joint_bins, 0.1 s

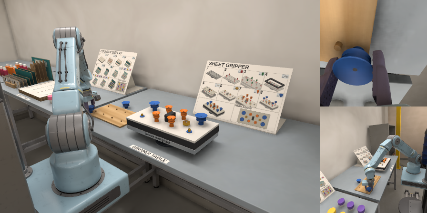R joints -54 49 -2 87 -12 52 -72, 408 471 886, 0 0 -100, -94 -35 0, 44. Torso joints 530. Base. Camera -243 -644 1370, 69 62 -37, 66 -75 -4

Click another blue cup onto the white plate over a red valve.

128 128 128 127 128 129 128 118 128 128 128 128
